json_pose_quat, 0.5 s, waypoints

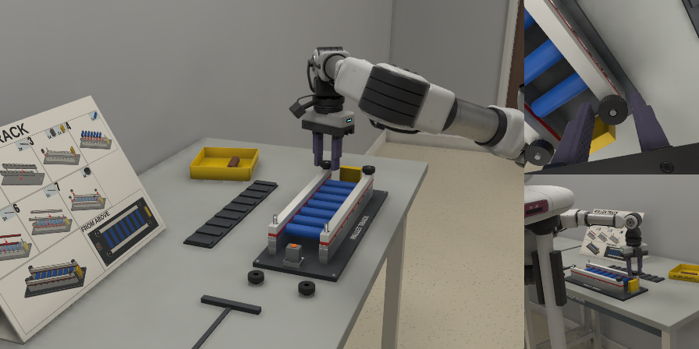R 612 -252 901, 0 0 -100, 69 -72 0, 37. Base. Camera 812 1077 1354, -4 -94 -34, -100 4 -1
{"arm": {"position": [0.612, -0.252, 0.901], "rotation": [0.002, -0.927, -0.374, 0.001], "gripper": 0.037}, "base": [0.000, 0.000, 0.000]}

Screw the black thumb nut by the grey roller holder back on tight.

{"arm": {"position": [0.611, -0.252, 0.902], "rotation": [0.001, -0.841, -0.541, 0.000], "gripper": 0.000}}
